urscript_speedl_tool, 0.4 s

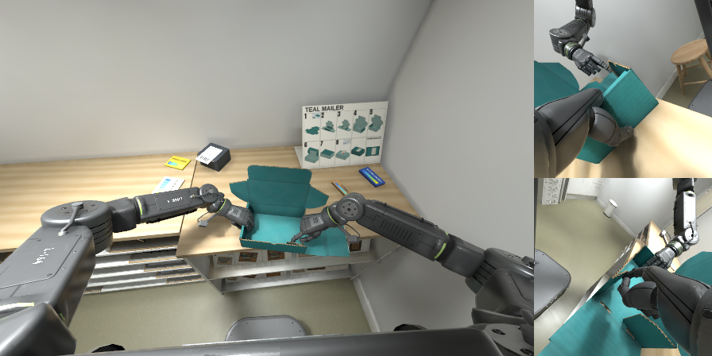R 138 596 258, -2 100 0, -100 -2 -4, 0, tips 28 65 79, 25 93 102, 4 33 54, -9 32 49, -18 31 46. L -82 635 309, 19 98 -4, -95 20 23, 6, tips 13 -31 104, 17 -50 105, 4 -48 105, -11 -47 102, -23 -49 92. Base. Head -3 48. Camera 1511, 0 74 67, 100 0 0

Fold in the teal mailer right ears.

speedl(in_tool([0.000, 0.000, 0.000, 0.00, 0.00, 0.00]), a=5) # right
rq_move(255) # right
set_thumb([0.000, 0.000, 0.000]) # right
set_index([-0.001, -0.003, -0.002]) # right
set_middle([0.000, 0.000, 0.000]) # right
set_ring([0.000, 0.000, 0.000]) # right
set_little([0.000, 0.000, 0.000]) # right
speedl(in_tool([0.000, 0.000, 0.000, 0.00, 0.00, 0.00]), a=5) # left
rq_move(206) # left
set_thumb([0.000, 0.019, 0.001]) # left
set_index([0.000, -0.023, 0.000]) # left
set_middle([0.000, -0.021, 0.001]) # left
set_ring([0.000, -0.021, 0.001]) # left
set_little([0.000, -0.019, 0.000]) # left
set_base([0.000, 0.000, 0.000])
set_head([0.00, 0.00])
